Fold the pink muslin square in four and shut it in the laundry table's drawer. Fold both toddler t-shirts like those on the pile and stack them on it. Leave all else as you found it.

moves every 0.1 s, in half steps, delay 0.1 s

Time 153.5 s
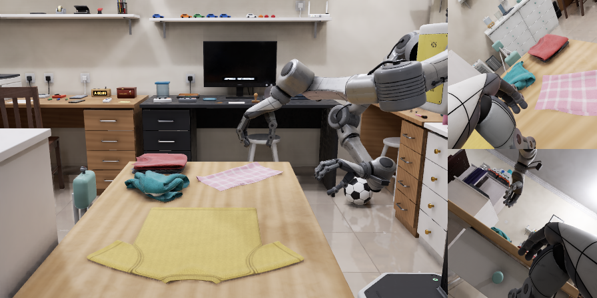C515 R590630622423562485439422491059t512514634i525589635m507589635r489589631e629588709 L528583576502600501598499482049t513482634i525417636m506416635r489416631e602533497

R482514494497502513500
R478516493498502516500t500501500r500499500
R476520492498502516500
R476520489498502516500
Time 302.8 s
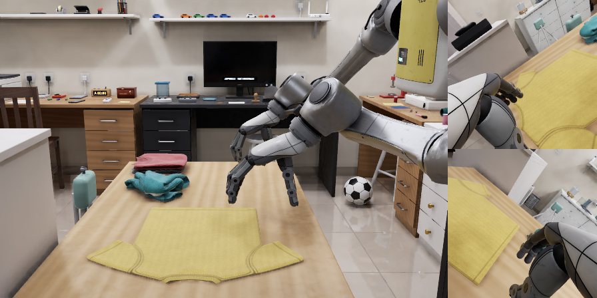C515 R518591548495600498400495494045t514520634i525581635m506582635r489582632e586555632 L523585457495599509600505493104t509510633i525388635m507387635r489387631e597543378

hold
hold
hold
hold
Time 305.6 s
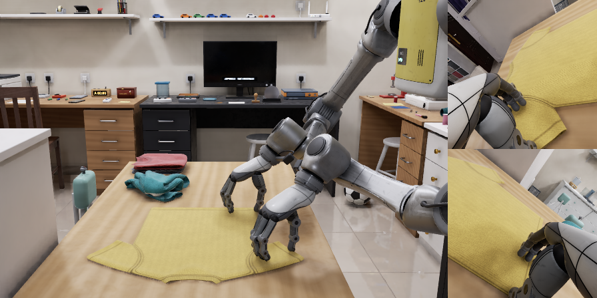C515 R512620532497600498400497502054t513516634i525586635m506586635r489586632e584568609 L531619470498600500589502546061t512487634i525409636m507410635r489409631e602574408

Lt500501500i500501500m500500499r499501500
R502504501t500501501i500498500m500498500r500498500 Lt500498501m500502500r500501500
Ri499499500m501500500r500496500 L498506499t501496500i500504499m500504500r500504500
R497504500t500506500i499496500m500499500r500495500 L495506496t501495500i500506499m500505500r500505500
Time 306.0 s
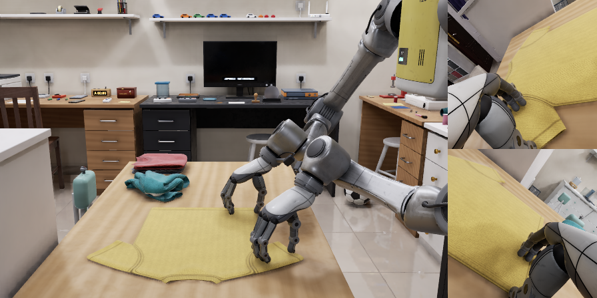C515 R512620532497600498400497502052t513517634i525585635m506586635r489585632e584569609 L531620470498600501589501546061t512488634i525410636m507412635r489410631e602574408

Rt501512498i499494499m500497499 L494506495t501495500i500505500m500505500r500505500
R497506500t501516498i500492499m500496500r500498500 L492506494t501493500i500506500m500505500r500505500
R494504501t501515498i500493499m500495500r500497500 L493506492t502490500m500505500r500505500e492494494
R494504501t500511499i500494500m500495500r500496500 L495506494t502488500i500506500m500506500r500506500
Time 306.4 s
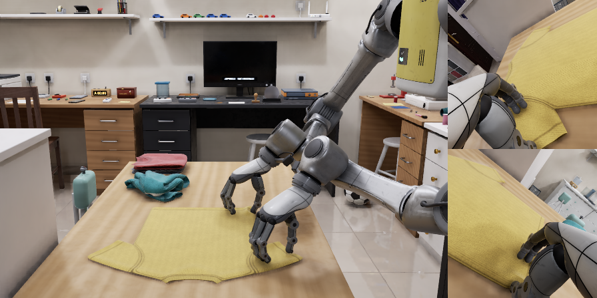C515 R512620532497600498400497502037t515527633i525579635m507583635r489581632e584569609 L530620469499600501589501546054t512487634i525417635m506418635r489417631e601574407

R497502500t500508499i500494500m500495500r500495500 L495506494t500500501i500507500m500505500r500505500
R499502502t500506499i500494500m500495500r500495500 L494506495t500503500i500509500m500506500r500506500
R497502500t499505499i500494499m500495500r500495500 L492506494i500510500m500507500r500507500
R497502500t499504499i499494499m500496500r500495500 L495504494i500510500
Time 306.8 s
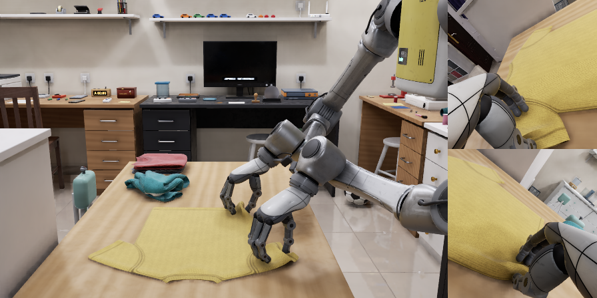C515 R511620532496600498400496502021t517537632i525573635m507576634r489575632e583569609 L528620468499600501589501546045t512487634i525426635m506425635r489424631e600573407

R499502502t499504499i499495499m500496499r500496500 L495504494i500510500m500507500r500507500
R499502502t499504500i500496500m500497500r500496500 L494504495i500505500
R497502500t499503500i500497500m500497500 L494504495i500505500m500505500r500505500
R497500500t499503500i500497500r500497500 L495504496i500505500m500505500r500505500
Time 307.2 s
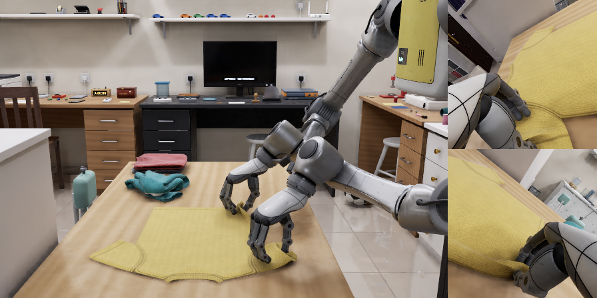C515 R510620532496600498400496502011t517541631i524567634m506571634r489569632e583568609 L527620467498600501589501546040t512490634i525436635m506433635r489432631e599572406

Rt499503499i500497499m500497500r500497500 L498504496i500505500m500505500r500505500
Rt499504499i500497499m500497500r500497500 Li500505500m500505500r500505500
R502500501t499503499 Li500506500m500505500r500505500
Rt499502500i500498500 Li500506500m500505500r500505500
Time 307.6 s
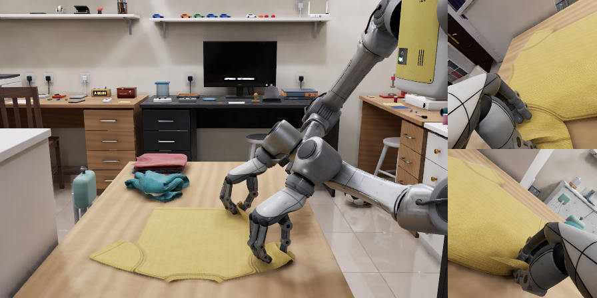C515 R509620532497600498400497502005t518544631i524564633m506568634r489566632e583568608 L526620467498600501589501546033t512490634i525441636m506439635r489438631e599572406

R502498501t499502500i500498500m500499500r500499500 L503502500i500506499m500505500r500505500
Rt499502499i500497500m500498500r500498500 L503500500i500505498m500505500r500505500
R500494500t499503499 L501496498i500503499m500505500r500505500
R500490500t499503499i500497500m500498500r500498500 L500490500m500505500r500505500
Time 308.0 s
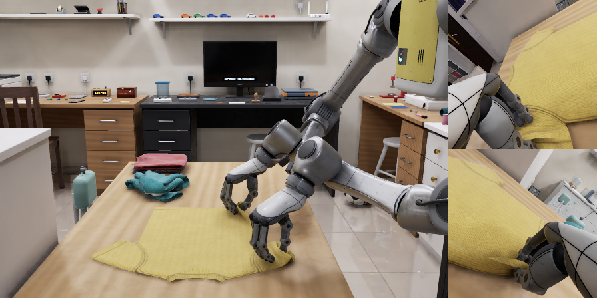C515 R509620532497600498400497502003t518545631i524563634m506566634r489564632e583568609 L526620467498600500589502546025t512488634i525449634m507445635r489444632e599572406

R499486502t499504499 L499482502t502486500i499501500m500501499
R499484502t499504499i500497499m500498500 L499478502t502480498i498505498m500502498
R500484500t499504499i499496499r500499500e490492503 L499480502t502477497i498508497m500503498
R500488500t499505499m500498500r500498500e490494503 L500484500t501484497m500505499
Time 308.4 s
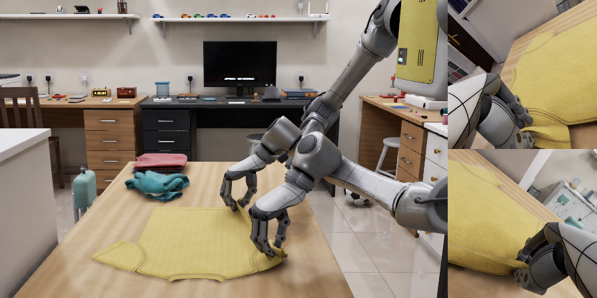C515 R509618532497600498400497502002t518545631i525562634m506565634r489563632e582568609 L526616467498600500589502546007t515473633i524452634m507448634r489448632e598572406

Rt500505499e494496501 L500490500t500490498
R503496500t500505499i500495499m500498500 L500494500t500491498
Rt500506498r500499500 Lt500490498
Rt500506498i500494498m500497499r500498500 Lt500490498
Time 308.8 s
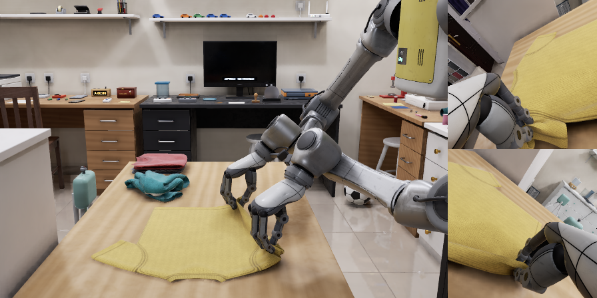C515 R509616532497600498400497502001t518545632i524562635m506564634r489561632e581567609 L525615467498600500589502546000t516467633i524453633m507451634r489448631e598572406

Rt500507498i499494498 Lt500490498
Rt500507498 Lt500490498
Rt500507497 Lt500490497
Rt500507497m500497499r500499500 Lt500490497
Rt500507497i499493498 Lt500490497
Rt500507498 Lt500490497
Rt500507498 Lt500490497
Rt500508498 Lt500490497
Rt500508497 Lt500490497
Rt500508497r500499500 Lt500490497
Rt500508497m500497499 Lt500490497
Rt500508497 Lt500490497
Rt500508497 Lt500490497
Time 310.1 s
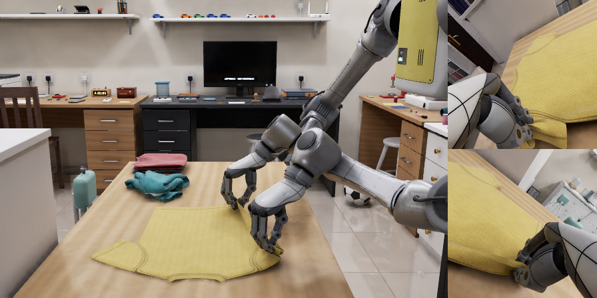C515 R509617532497600498400497502000t518545633i524562635m507562634r489558632e581567609 L525615467498600500589502546000t516466633i525452634m507450635r489448631e598572406

Rt500508497 Lt500490497
Rt500508497i499493497 L500496500500502500500t500490497
R500496500500500497500t500508497 L494490501501506498500t500490497
R502492501t500508497 L490484500501508498500t500490497
R503490500500500497500t500508497 L489480501501510496500t500490497
R504490501501500496500t500508497 L489478501501512496500t500490497
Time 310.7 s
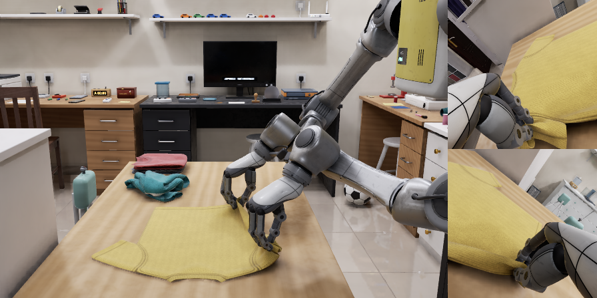C515 R509616532498600498400498502000t518545632i524562635m507562634r489558632e580567609 L524613467499600501590501543000t516466633i525452634m507450635r489448631e596571405

R503488500499500494500t500508497 L486478502504512495500t500490497e473482486
R503488500499500494500t500508497 L483478502504512495500t500490497
R503488500499500494500t500508497 L480480502502514494500t500490497
R500490500501500493500t500508497 L480482502502516494500t500490497
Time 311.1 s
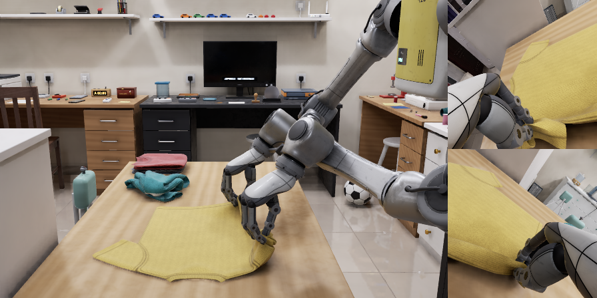C515 R509614532502600498400502502000t518545632i524562635m507562634r489558632e579566609 L521609467502600502594497535000t516466633i525452634m507450635r489448631e592567402

R497490500501500493500t500508497 L479484501502516494500t500490497
R497492500500500490500t500508497 L475486503502516494500t500490497
R496494502500500490500t500508497 L473488502502518491500t500490497
R492494504500500487500t500508497 L470490502502520491500t500490497
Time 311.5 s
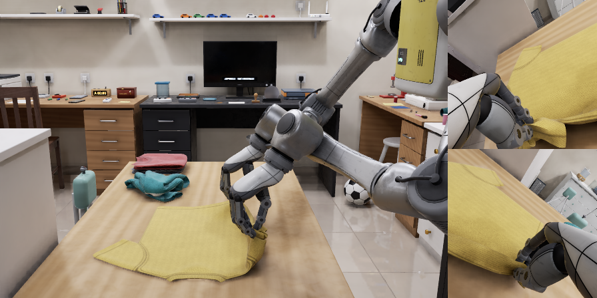C515 R509613532508600498400508502000t518545632i524562635m507562634r489558632e577565609 L516606468507600503597492523000t516466633i525452634m507450635r489448631e586563400

R490492503500500487500t500508497 L469490504502520491500t500490497
R490494503500500487500t500508497 L471492505502520491500t500490497
R492496501500500487500t500508497 L472494503503518490500t500490498
R490496503500500487500t500508497 L473496502501518488500t500491498
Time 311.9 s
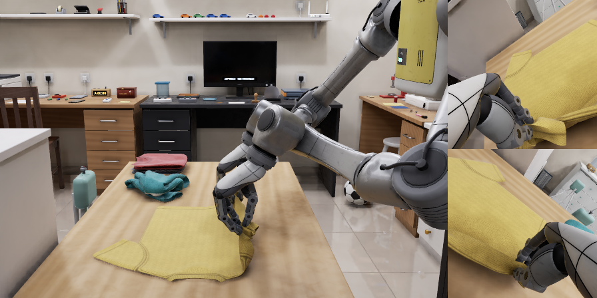C515 R507612532517599498401517502000t518545632i524562635m507562634r489558632e573563608 L509604468515599502599485509000t516466633i525452634m507451635r489448631e579559399

R490498503500500487500t500508497 L473498502500518490500t500490497e462472500
R490500503500500487500t500508497 L473504502500518490500t500490497
R489500501500500487500t500508497i499493498 L472510503499516489500t500490497
R489502501500500487500t500508497 L475512503499516489500t500490497
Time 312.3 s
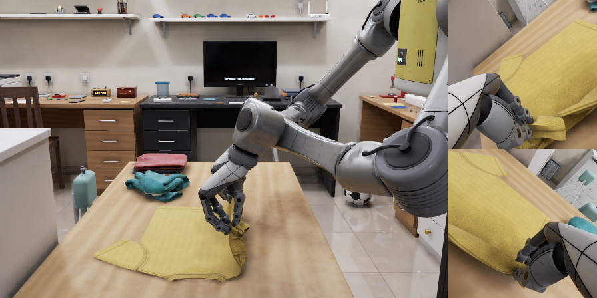C515 R505612532526596497404526502000t518545633i524562635m507562634r489558632e569561606 L503604468523597500597477496000t516466633i525452634m507450635r489448631e572553398

R489504501500500487500t500508497e477486490 L475512503499516489500t500490497
R489502501500500487500t500509497e477486490 L478514503499516489500t500490497
R489502501499500489500t500509497e479488488 L478514503499516489500t500490497
R489504501499500489500t500509497 L478514503500516490500t500490497
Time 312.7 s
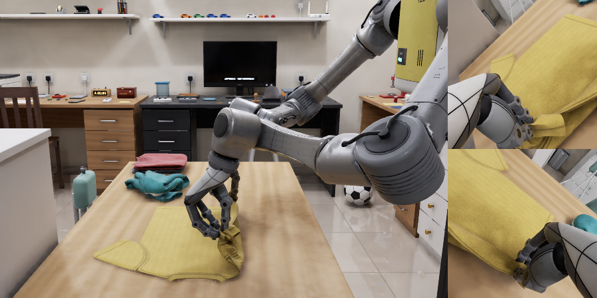C515 R503613533536593498407536502000t518545633i524561635m507562634r489558632e565559604 L498608468532595495593468484000t516466633i525452634m507450635r489448631e565550402

R487506500500500487500t500509497i499493498 L475514503499514492500t500490497
R489508501500500487500t500509496 L475516503497514490500t500490497
R488508503501500488500t500509496m499497499r500499499 L476518504497514490500t500490497
R490506503500500490500t500509496i499492497 L479516504496512492500t500490497
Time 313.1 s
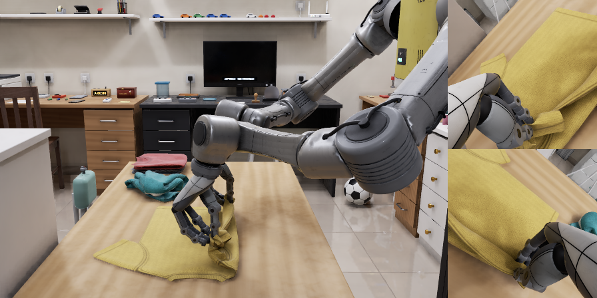C515 R500615533545589497411545502000t518545633i524561635m507562634r489558632e561557601 L492611469539592490588460475000t516466633i525452634m507450635r489448631e559547406

R493504502499500492500t500510497 L482512504498510493500t500490497
R496502502499500494500t500510497 L489508501498508496500t500490497
Rt501510497 Lt500490497
Rt501510496 Lt500490497
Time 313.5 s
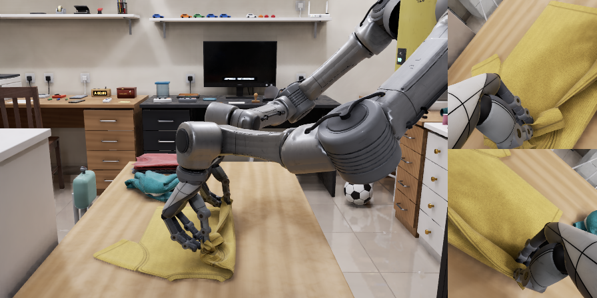C515 R499617533551586497414551502000t518545633i524561635m506561634r489557631e559556599 L488614469543589485583455469000t516466633i525452634m507450635r489448631e554545411

Rt501510496m500497499 Lt500490497
Rt501510496 Lt500490497
Rt501510496 Lt500490497
Rt501510497 Lt500490497
Rt501510497 Lt500490497
Rt501510497 Lt500490497
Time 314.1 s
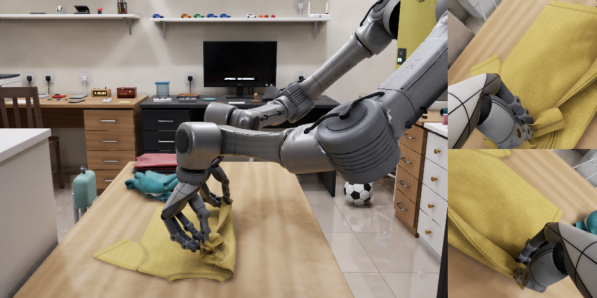C515 R499617533551586497414551502000t518545633i525561635m506561635r489557631e559556599 L488614469543589485583455468000t516466633i525452634m507450635r489448631e554545411

Rt501510496 Lt500490497
Rt501510496r500499500 Lt500490497
Rt501510496 Lt500490497
Rt501510497 Lt500490497
Rt501510497 Lt500490497
Rt501510496 Lt500490497
Rt501510496m500496499 Lt500490497
Rt501510496 Lt500490497
Rt501510496 Lt500490497
Rt501510496 Lt500490497
Rt501510496 Lt500490497
Rt501511496 Lt500490497
Rt501511496 Lt500490497
Rt501511496 Lt500490497
Rt501511496 Lt500490497
Rt501511496 Lt500490497
Rt501511496 Lt500490497
Rt501511496 Lt500490497
Rt501511496 Lt500490497
R500498500500500503500t501510496 Lt500491497
R497498500499500507500t500506498i499495498m500499499r500502501 L497496500502500504500t500492499i499499500m499498500r500497500
R497498500500500513500t499498500i500499500m500501500r500506501 L494496501504500511500t501493500i500492501m500493500r500493500
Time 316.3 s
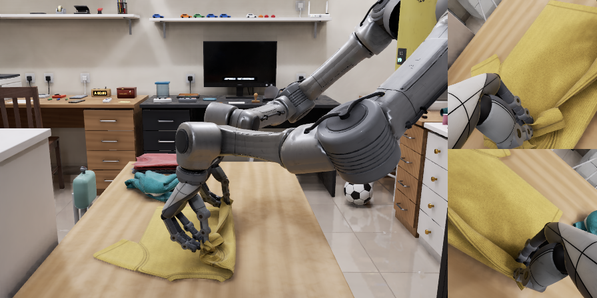C515 R499617533550587497413550502000t518545633i525561635m506561635r489556631e559556599 L488614469543589485583455468000t516466633i525452634m507450635r489448631e554545411

R494496501501500516500t498491501i500505500m500506500r500510500 L492496501505500514500t500498501i501484503m500486501r500489500
R493496499500500520500t499493501i500502500m500502500r500506500 L492494501506500515500t500496501i500489501m500490500r500492500
R492498501501500521500t498491501i500506500m500505500r500506500 L489494501506500518500t500502501i500490500m500491500r500493500
R492498501500500523500t499497500i500502500m500501500r500502500 L489496501506500518500t500500501i500498499m500498500r500497500
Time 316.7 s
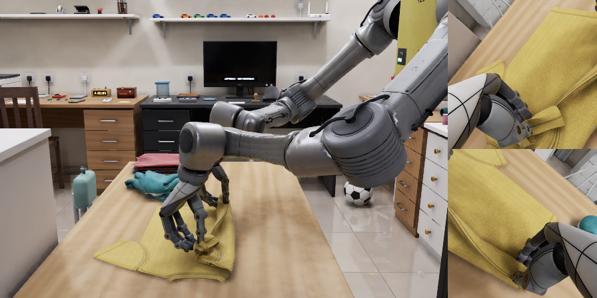C515 R496616533540592497408540502010t517538634i524564635m506565635r489564631e561557601 L486614469535593488587463467008t516462634i525438636m507439635r489439631e557547409

R489496501499500524500t499495500i500505500m500505500r500505500 L488496503508500519500t499504500i500496500m500496500r500495500
R489498501500500526500t500499500i500502500m500502500r500502500 L486496505508500522500t500502499i500499500m500499500r500498500
R489500501501500528500t499496500i500505500m500505500r500505500 L485498506507500523500t499505499i500496500m500496500r500496500
R487500500501500531500t500498500i500502500m500502500r500502500 L482498504509500525500t500501500i500499500m500499500r500499500
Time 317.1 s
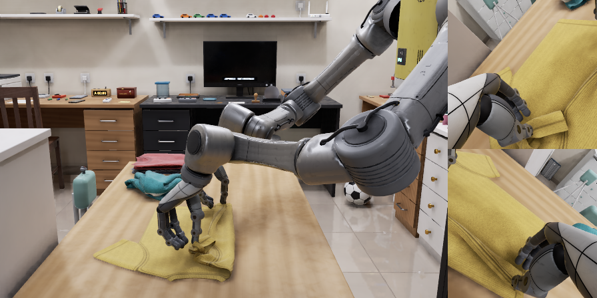C515 R493616533523597498403524502019t516533634i525568635m506568635r489569631e565559603 L482614470521597493591478465014t516464634i525434635m507434635r489433631e561549407

R484500501500500533500t499495500i500505500m500505500r500505500e519512508 L481500505510500526500t499504500i500496500m500496500r500496500
R484500501501500531500t500498500i500502500m500502500r500502500 L479500507510500526500
R482500501501500528500t499495500i500504500m500504500r500505500 L479500507508500522500t499506500i500494500m500494500r500494500
R481502498499500524500t500498500i500501500m500501500r500502500 L478500503508500519500t500502500i500498500m500498500r500499500
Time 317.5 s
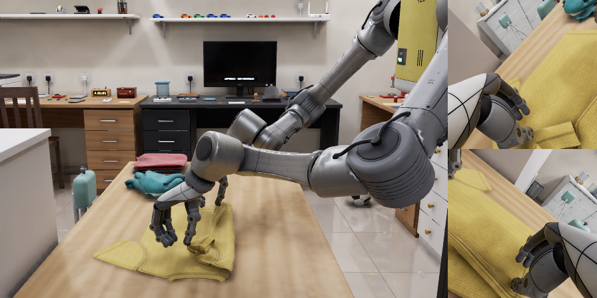C515 R488615533501600498400501502027t515529634i525573635m506573635r489573631e569562604 L477614471504600500593497464021t516468634i525431635m507431635r489430631e566554406

R480502500498500519500t499495500i500505500m500505500r500505500 L476500502506500515500t499504500i500496500m500496500r500496500
R479498501499500512500t500498500i500502500m500502500r500501500 L476498502504500511500t500502500i500499500m500498500r500498500
R476492502t499495500i500505500m500505500r500504500 L478490503t499505500i500495500m500495500r500495500e483490509
R475484503500502500500t500498500i500501500m500501500r500501500 L476482502500502500500t500502500i500498500m500498500r500498500
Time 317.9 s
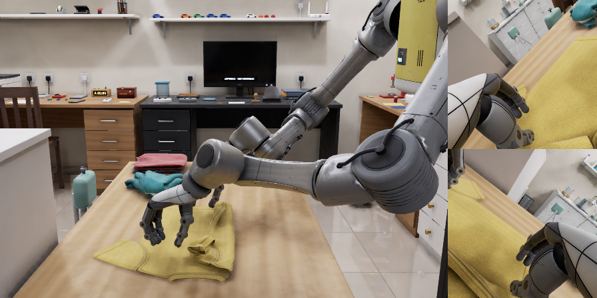C515 R483615533487599498401487502035t514525634i525576635m506577635r489577631e571564604 L471614472493600504593508464029t515472634i525426635m507426635r489426631e568557408

R472472501500500497500t499496500i500504500m500504500r500505500 L474472500498506499500t499504500i500496500m500496500r500496500
R470466499501500496500t500499500i500502500m500502500r500502500 L474466500498506496500t500502500i500498500m500499500r500498500
R469466501499500494500t499495500i500505500m500505500r500505500 L473464499498508496500t499505500i500495500m500495500r500495500
R468468503499500494500t500498500i500501500m500501500r500501500e464472495 L471466498500508497500t500502500i500498500m500498500r500499500
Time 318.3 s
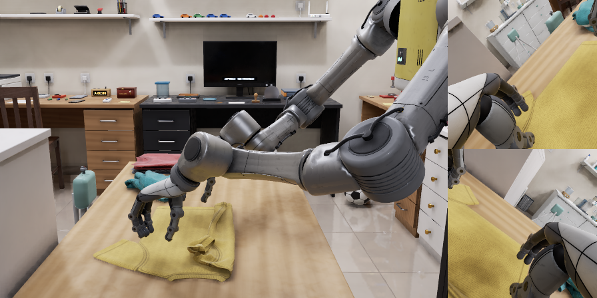C515 R477611533489599498401489502042t514522634i525580635m506580635r489581632e566561602 L466610472494600504592507461037t514476634i525423635m507422635r488422631e562551408

R465472503501500496500t499496500i500503500m500503500r500503500 L468472498500508497500t499504500i500496500m500496500r500496500
R463476502501500496500t500499500i500501500m500501500r500501500 L463478499500508497500t500502500i500499500m500499500r500499500
R462478500501500496500t500497500i500503500m500503500r500503500 L458482498498508499500t499505500i500496500m500496500r500495500
R459478501500500497500t500499500r500502500 L457484497497508498500t500502500i500499500m500499500r500499500
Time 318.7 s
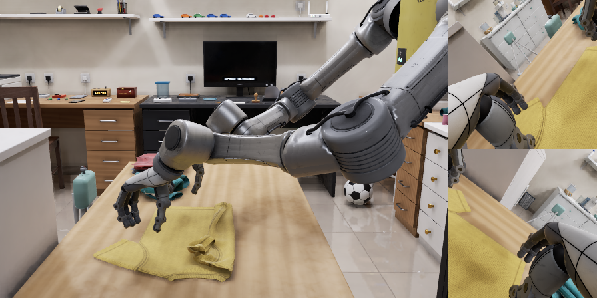C515 R469605534493600498400493502048t513518634i525583635m506583635r489584632e559555600 L458604472497600503590505456045t514480634i525419635m507419635r488418631e554544409

R460482502500500497500t500498500i500502500m500502500r500502500 L457484497498508499500t499504500i500496500m500496500r500496500
R465484503500500497500 L461484498498506499500t500501500i500499500m500498500r500499500
R473486502500500497500t500498500i500501500m500501500r500501500 L470488499498506499500t499504500i500495500m500495500r500495500
R482488501r500501500 L478490498t499505500i500495500m500495500r500495500
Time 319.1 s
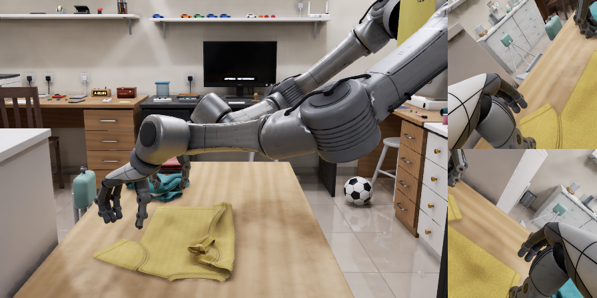C515 R460602534496600498400496502052t513517634i525585635m507585635r489586632e554551597 L449602471499600502587502451052t513483634i525416635m507415635r488415631e547537414

R490492500 L490492500500502500500
hold
hold
R506498502 L507498498
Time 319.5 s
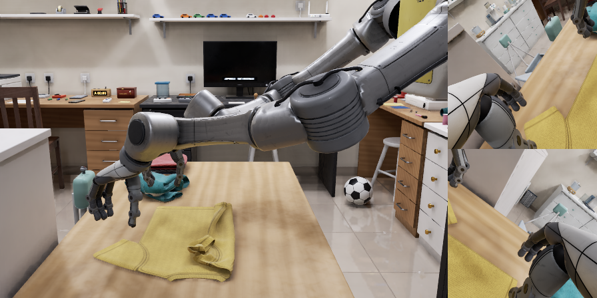C515 R457601534497600498400497502054t513516634i525586635m507586635r489586631e552549595 L445601471499600502586502449061t512488634i525411635m507411635r488410631e544535417

R520500500501500506500i500501500m500501500r500501500 L528500497502496504500
R540502498500500510500t500499500e522518517 L552502495504494511500
R555502495499500514500i500501500e533524526 L575502495506492515500
R564502496501500516500t500499500i500501500m500501500r500501500 L589502496506490515500
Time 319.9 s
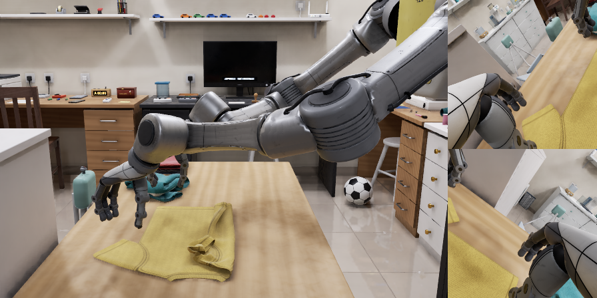C515 R461601533493600498400493502055t513515634i525586635m507587635r489587631e555552598 L450601470496600503587505451061t512488634i525411635m507410635r488410631e549538411

R569504496501500518500 L599504496508488516500
R572506495500500520500t500499500i500501500m500501500r500501500 L602506493509488517500t500499500
R575508495500500520500 L603506492509488517500m500501500
R573508494501500518500t500499500i500501500m500501500r500501500e553532516 L600506492509488517500
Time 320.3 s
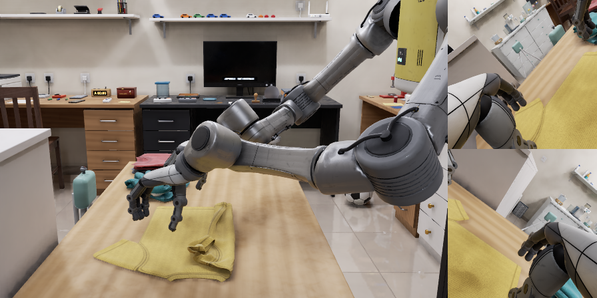C515 R474601532480598498402480503056t513515634i525587635m507587635r489588631e565559603 L470602469483598508589519459061t512488634i525411635m507410635r488410631e569553401

R568508494501500518500e547528514 L593506494509490517500
R561506497501500518500t500499500i500501500m500501500r500501500e547526511 L583506494508490519500i500501500r500501500
R552506498501500518500e544522509 L566506496508492516500
R543508500501500516500 L551508497505496514500
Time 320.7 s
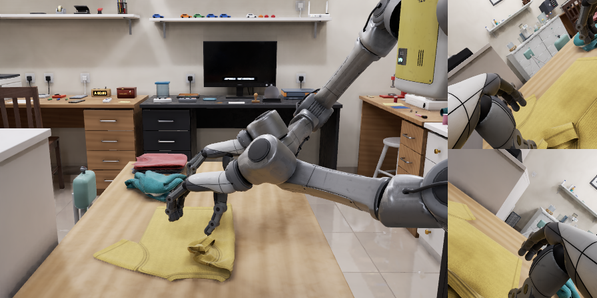C515 R488602531466594498406466502058t513514634i525588635m507588635r489589631e577566607 L488603467469594512589533468060t512487634i525411635m507411635r488410631e594566399

R532514502500500513500 L535512497505498514500
R524520501500500513500 L524520498506500512500
R521526499500500513500 L520526498504500511500e544524522
R518530499501500511500 L517530498503500510500e542524528
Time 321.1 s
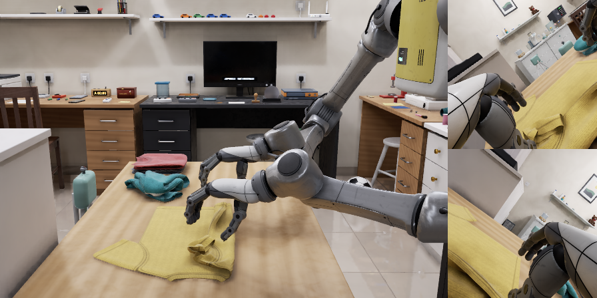C515 R495604531456590498410456502059t512513634i525588635m507589635r489589631e584569608 L496605467460590515586543471059t512487634i525412635m507411635r488411631e608572402

R513528500501500508500 L514530498503500510500e535522530
R509526502 L507526501
R502520501499500502500 L498520503
R493514499 L489516504
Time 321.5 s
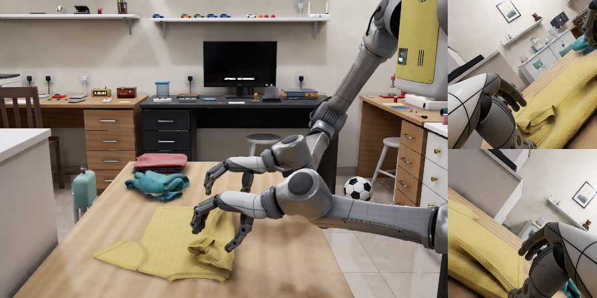C515 R497610531451587499413451502059t512513634i525588635m507589635r489589631e588572607 L498611467455588517583548472059t512487634i525412635m507411635r488411631e616576407

R487508500 L484510505
R486504502 L479506507
R486502502 L477502507
R484500501 L475500509
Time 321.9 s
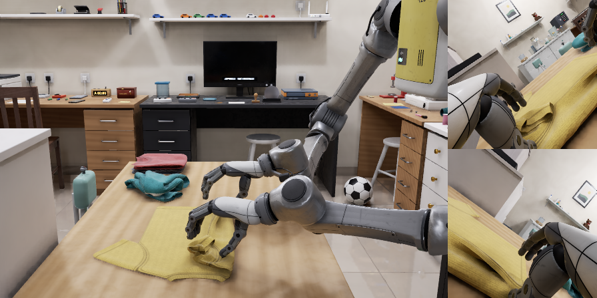C515 R495613531451587499413451503059t512513634i525588635m507589635r489589631e587572606 L495615467455588517583548472059t512487634i525412635m507411635r488411631e613578410

R484500501e484492498 L475502509
R484500501 L473500509
R483500502 L471498508
R484498501500500497500 L470496509498500499500
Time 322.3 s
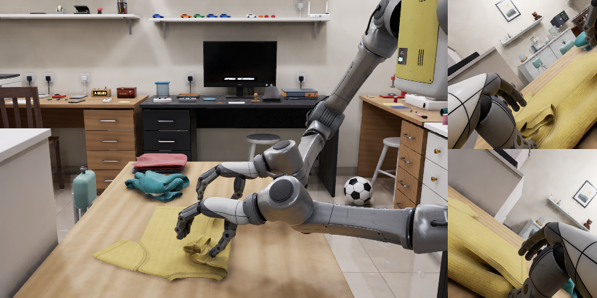C515 R491613531451587499413451503059t512513634i525588635m507589635r489589631e585571605 L489615469455588517583548472059t512487634i525412635m507411635r488411631e608578413

R484498501 L470498509500500497500
R484498501 L467496510500500497500
R483500502500500497500 L470498509
R482500501 L469498511498500499500
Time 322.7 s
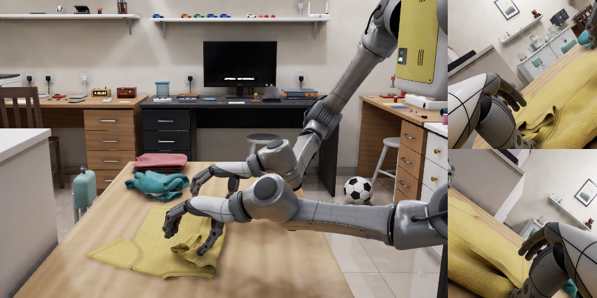C515 R488614531452588499412452502059t512513634i525588635m507589635r489589631e583570604 L482615471456588517584547472059t512487634i525412635m507411635r488411631e600576414

R480498500500500497500 L469500511498500496500
R480500500499500494500 L467500513498500493500
R480500500501498493500 L466500514498500493500
R479500501501500493500e475488496 L465500516498502493500
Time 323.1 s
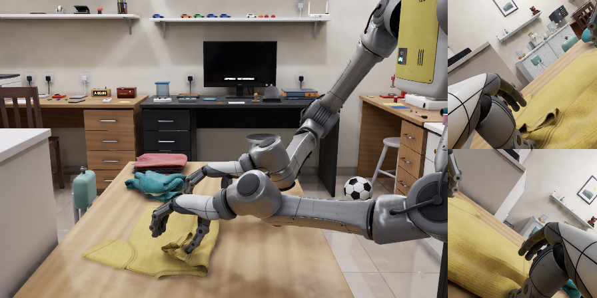C515 R483614531455589499411455503059t512513634i525588635m507589635r489589631e580569603 L475615473459590516585544471059t512487634i525412635m507411635r488411631e592574416

R476500502500500490500 L465500516496502492500
R476502502500500490500 L465498513495502491500
R473500502499500489500t500499500 L463498512496504489500
R473496502500500487500t500500499 L461498508496504489500
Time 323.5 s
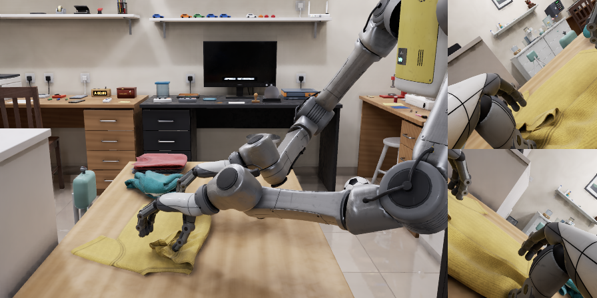C515 R478615531461592499408461502059t512513634i525588635m507589635r489589631e575567602 L467616476465593514587537469059t512487634i525412635m507411635r488411631e580570417

R470490502500500487500 L463492502496506489500e431450492
R469484501500500487500t500501500r500499500 L464484497495506486500i500499500e428440485
R465476503499500484500i500499500m500499500 L462474490492508484500
R464468505500500480500t500501501 L463466489491510483500r500499500
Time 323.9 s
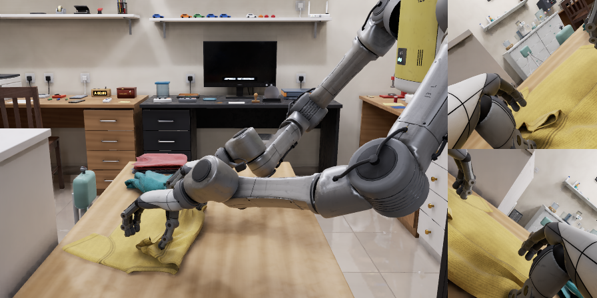C515 R472614532470595498404470502059t513513633i525588635m507589635r489589631e568563600 L459615477474596512589529464059t512487634i525411635m507411635r488411631e567560416

R462460506500500480500t500505500i500498500r500496500e447454494 L464458485492512481500
R462456506499500479500t500501500m500499500r500499500 L465456483490512480500t500501500m500499500
R464458507500500480500t500504500i500498500m500499500r500497500 L467454484491512483500
R469462507501500483500t500499500i500499500m500499500r500501500 L473458486492510484500
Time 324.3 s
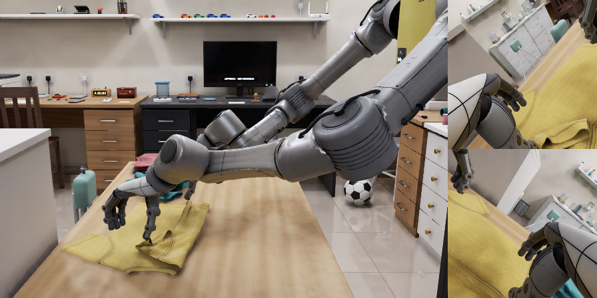C515 R464608533485599498401485502055t513516634i525587635m507588635r489586631e558555599 L451608474488599507588514456060t512487634i525411635m507411635r488410631e551542413

R475468506500500487500m500499500 L479466488494508485500
R481472505499500489500r500501500 L483472492496506489500
L492482497496504495500
hold
